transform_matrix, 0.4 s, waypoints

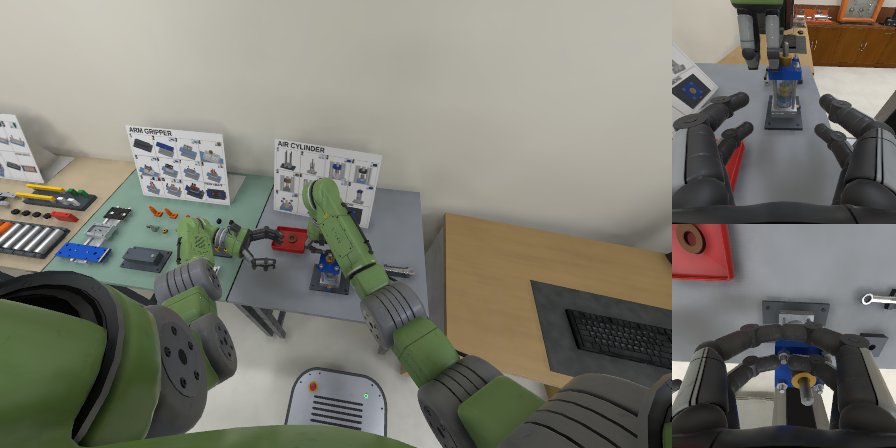R 500 106 148, -1 0 -100, 7 -100 0, 0, tips 18 -7 130, 18 4 130, -18 11 131, -18 -12 131. L 461 259 160, 0 -97 -26, -100 0 0, 72, tips 18 44 147, 18 -44 147, -18 -43 147, -18 44 146. Base. Camera 106 13 843, 58 8 -81, 14 -99 0
right matrix: 0.998 0.068 -0.005 0.500 0.068 -0.998 0.001 0.106 -0.005 -0.001 -1.000 0.148; gripper: 0.000; thumb: 0.018 -0.007 0.130; index: 0.018 0.004 0.130; middle: -0.018 0.011 0.131; ring: -0.018 -0.012 0.131
left matrix: 0.000 -1.000 0.000 0.461 -0.256 0.000 -0.967 0.259 0.967 0.000 -0.256 0.160; gripper: 0.072; thumb: 0.018 0.044 0.147; index: 0.018 -0.044 0.147; middle: -0.018 -0.043 0.147; ring: -0.018 0.044 0.146
base: 0.000 0.000 0.000

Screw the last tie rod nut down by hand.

right matrix: 0.997 0.074 -0.005 0.500 0.074 -0.997 -0.001 0.106 -0.005 0.000 -1.000 0.147; gripper: 0.013; thumb: 0.018 -0.015 0.131; index: 0.018 0.015 0.131; middle: -0.018 0.016 0.131; ring: -0.018 -0.015 0.131
left middle: -0.018 -0.044 0.147; ring: -0.018 0.044 0.147
